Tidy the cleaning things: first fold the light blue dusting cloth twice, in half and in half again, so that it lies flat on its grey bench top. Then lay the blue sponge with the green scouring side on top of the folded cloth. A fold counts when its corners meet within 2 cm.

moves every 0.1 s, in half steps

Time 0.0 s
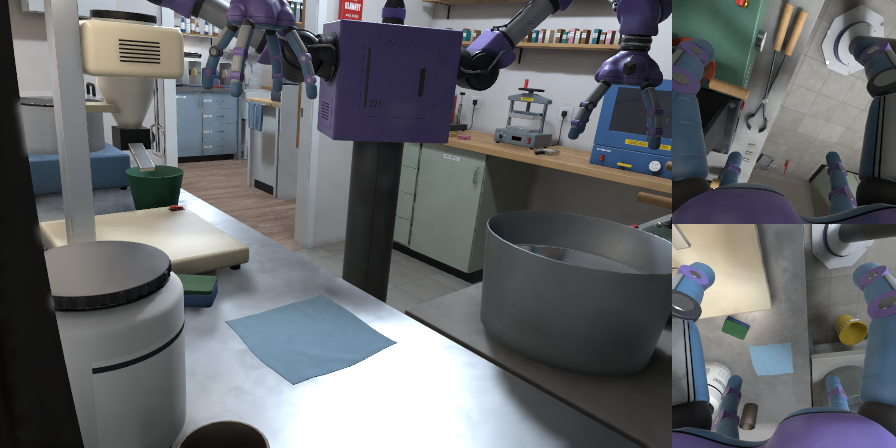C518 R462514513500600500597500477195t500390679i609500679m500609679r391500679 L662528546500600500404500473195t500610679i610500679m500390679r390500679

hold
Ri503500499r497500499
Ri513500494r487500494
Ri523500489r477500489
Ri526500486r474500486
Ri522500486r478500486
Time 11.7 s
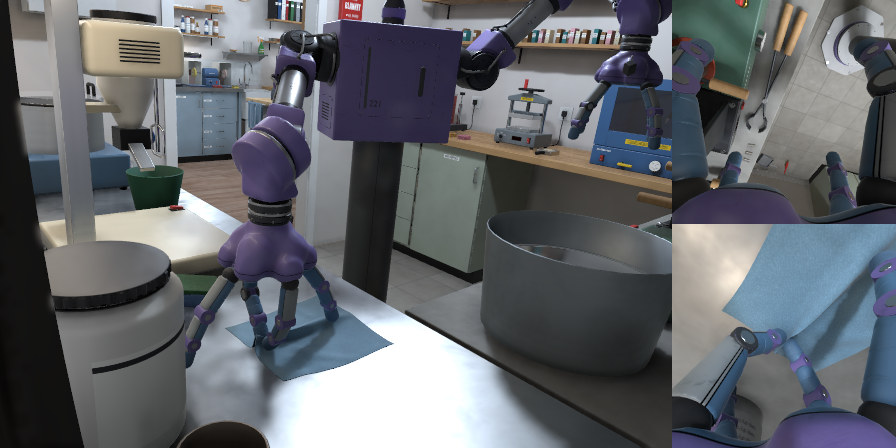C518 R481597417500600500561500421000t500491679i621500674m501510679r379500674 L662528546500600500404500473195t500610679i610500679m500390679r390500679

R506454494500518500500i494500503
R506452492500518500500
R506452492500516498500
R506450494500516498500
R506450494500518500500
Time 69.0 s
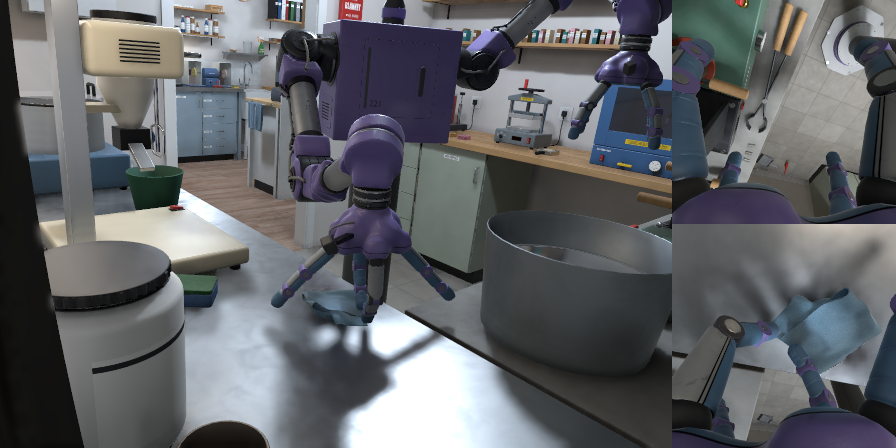C518 R519597445503600502484499599026t500477679i646500658m500522679r354500657 L662528546500600500404500473195t500610679i610500679m500390679r390500679

hold
hold
R500496500498500500500
R500480502488500499500
R500462502478500495500
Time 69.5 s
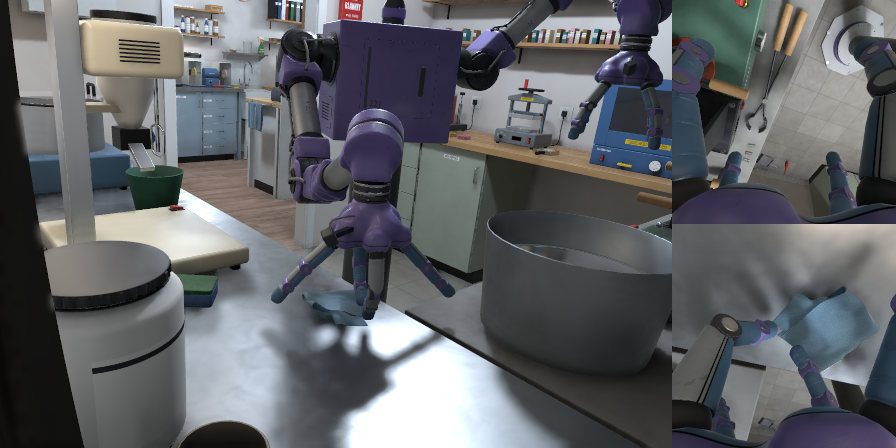C518 R519594445504600496484505599030t500475679i646500657m500525679r354500658 L662528546500600500404500473195t500610679i610500679m500390679r390500679

R498452498476506493500
R498454494480510493500
R498472494488508497500
hold
hold
hold
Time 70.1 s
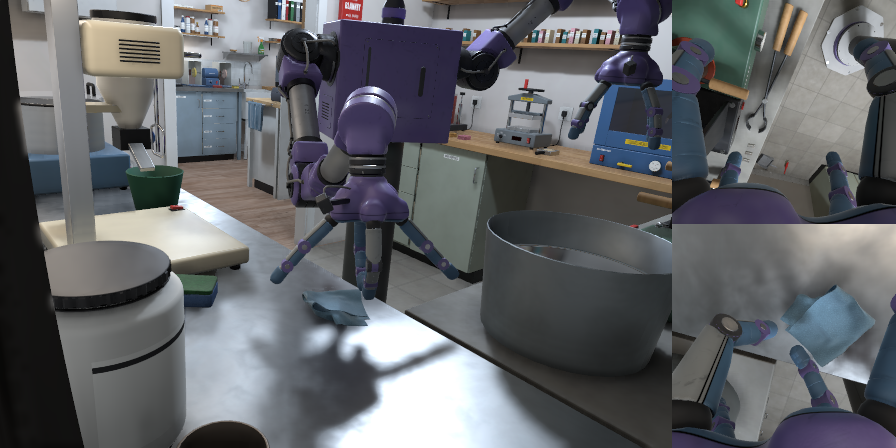C518 R519587443507598483490518598030t500475679i646500657m500525679r354500658 L662528546500600500404500473195t500610679i610500679m500390679r390500679

hold
R500514502510510497500
R500528504522520495500
R500538504524518499500
R500540502522510503500
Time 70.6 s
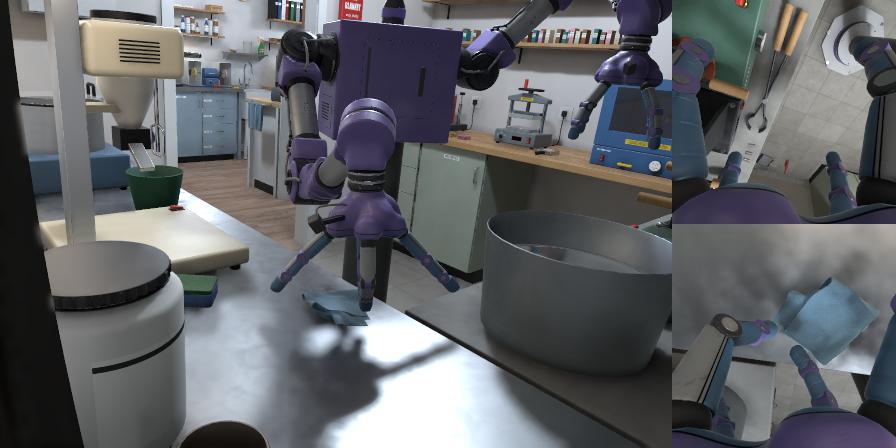C518 R519593444507600496501504600030t500475679i646500657m500525679r354500658 L662528546500600500404500473195t500610679i610500679m500390679r390500679

R502538502516504505500
R502530498510502507500
R502518500
hold
hold
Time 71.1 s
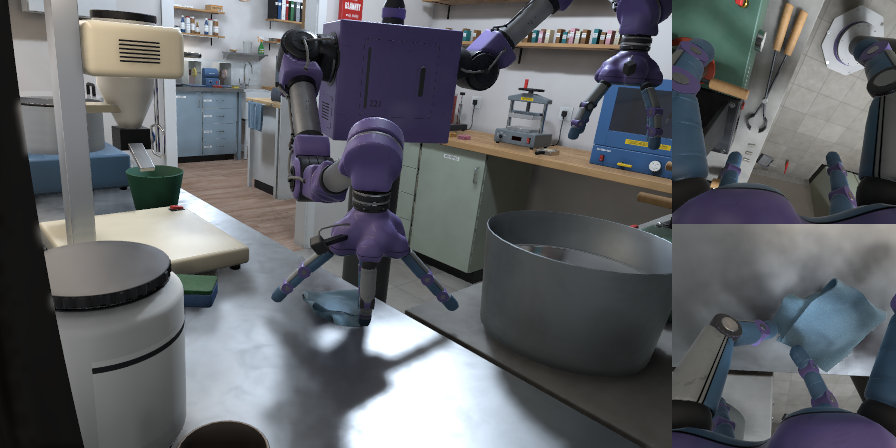C518 R519598445503600503502497600030t500476679i646500657m500525679r354500658 L662528546500600500404500473195t500610679i610500679m500390679r390500679

hold
hold
R500502500
R500504500
hold
Rt500499501
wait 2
R500504502t500504500m500496500
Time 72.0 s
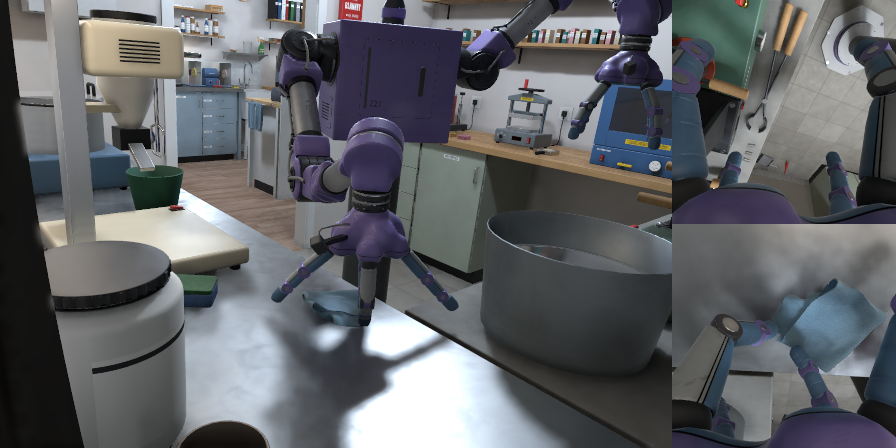C518 R519598445503600502502497600029t500476679i646500657m500525679r354500658 L662528546500600500404500473195t500610679i610500679m500390679r390500679

R498504506502502502500
R498504508502504502500t500505500m500495500
R499504510t500501500m500498499
R498504508502502500500t500504498i496500503m500493497r502500501
Rt500507496i493500506m500489494r506500505
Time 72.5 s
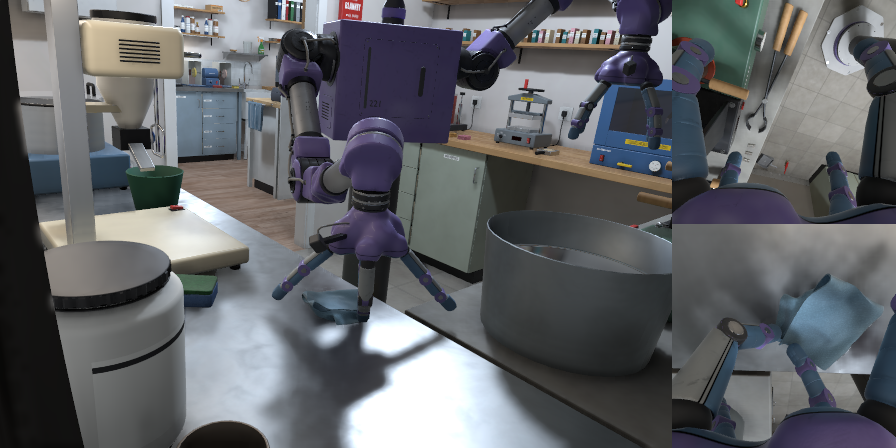C518 R519599446503600503504497600015t500483677i644500659m500517677r357500660 L662528546500600500404500473195t500610679i610500679m500390679r390500679

Rt500508496i492500506m500488494r510500508
Ri492500506m500492496r508500506
Rt500502499i492500506r506500504
Ri492500505r502500502
Rt500501500i492500505
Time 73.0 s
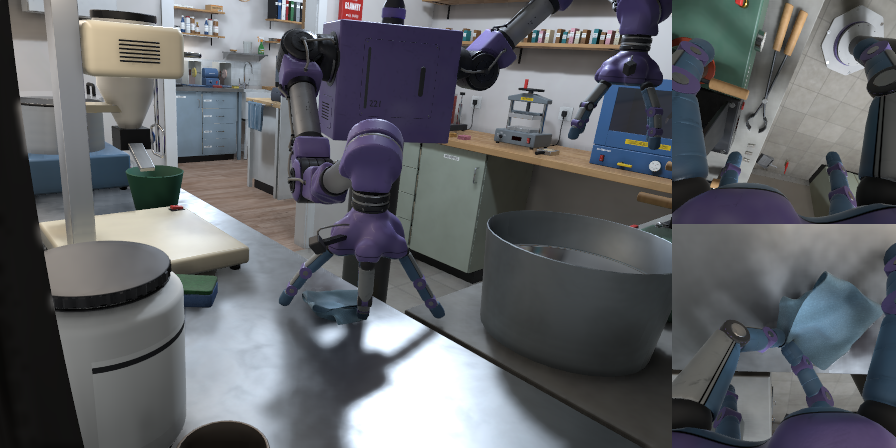C518 R519599446503600504504496600001t500488674i631500668m500509673r372500672 L662528546500600500404500473195t500610679i610500679m500390679r390500679

R500496500i492500505r498500499
R500490500498500498500i492500505m500499500
R500486500496500498500i492500504r501500501
Rt500500501i492500504m500501501
Rt500499501i493500504m500502502
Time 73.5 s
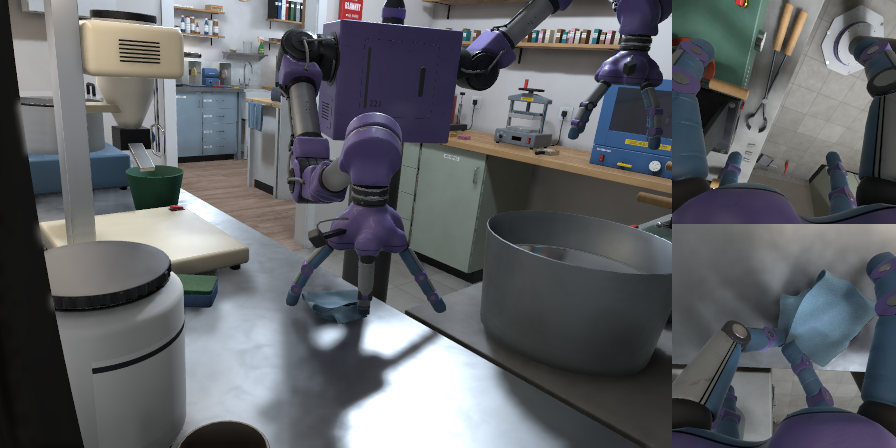C518 R519597446503600502504498600002t500488676i620500675m500510674r372500672 L662528546500600500404500473195t500610679i610500679m500390679r390500679

Rt500498502i498500501m500504503r498500498
Rt500497502i504500498r495500497
Ri510500495m500503502r494500496
Rt500498501i510500495m500503502r496500497
Rt500496501i512500493m500506502r495500496
